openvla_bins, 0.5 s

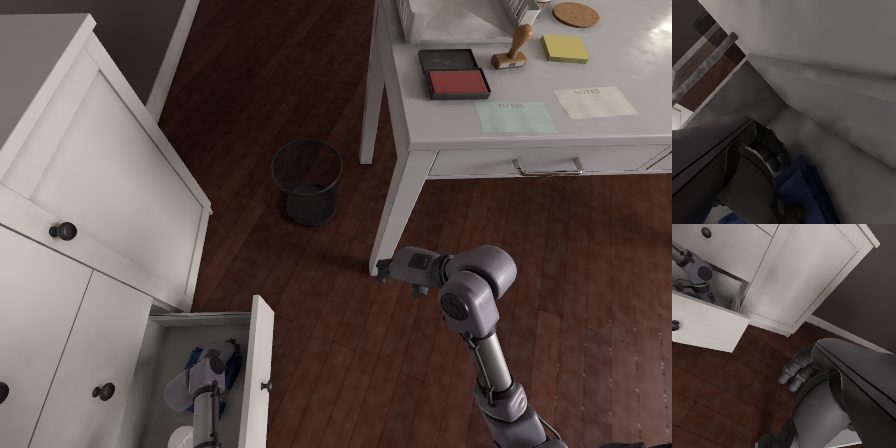R 142 137 672, 0 47 88, -87 -44 24, 60, tips 15 9 125, 24 84 125, 5 84 125, -11 40 66, -27 37 60. L -326 426 922, -7 59 80, -23 77 -59, 45, tips 15 -17 124, 23 -77 125, 5 -77 125, -11 -40 66, -27 -37 59. Base. Head -20 62. Camera 1145, 0 -47 -88

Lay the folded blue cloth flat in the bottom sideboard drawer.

128 128 128 128 128 128 160 128 128 128 128 128 128 128 128 128 128 128 128 128 128 128 128 131 128 117 128 130 64 129 117 126 127 135 128 128 134 127 128 128 127 128 128 126 128 128 128 128 128
